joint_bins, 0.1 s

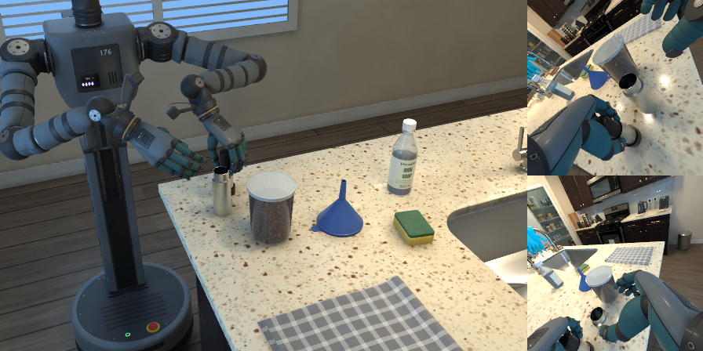R joints 62 13 -51 91 -125 58 -112, 511 139 194, -13 78 -62, 98 17 0, 72, tips 15 3 124, 21 90 125, 4 90 125, -12 91 122, -27 93 108. L joints 60 62 -63 129 42 -101 90, 420 248 80, 0 0 -100, -82 -57 0, 31, tips 15 -23 124, 21 -69 126, 4 -69 125, -12 -62 122, -28 -65 109. Torso joints 780. Camera 1611 -147 859, -78 33 -54, 38 92 1

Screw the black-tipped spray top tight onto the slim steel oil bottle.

124 127 125 127 124 123 128 190 128 128 128 128 128 128 128 128 128 128 128 128 128 128 128 133 127 132 129 134 121 126 43 128 128 128 128 128 128 128 128 128 128 128 128 128 128 128 128
